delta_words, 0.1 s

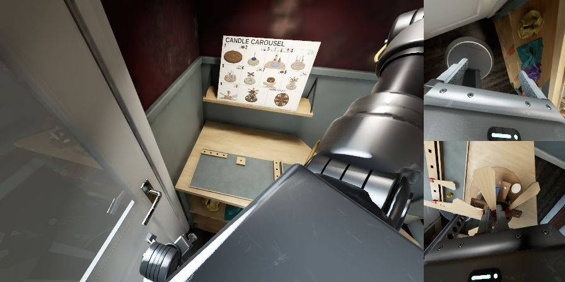R 572 552 352, 1 100 0, 96 -1 29, 11. L -110 689 91, 9 97 24, 72 -23 66, 110. Base. Head -38 47. Camera 749, 0 73 69, 100 0 0

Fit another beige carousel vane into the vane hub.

R away 1 tipaway 0 close 11 L right 0 B500500500
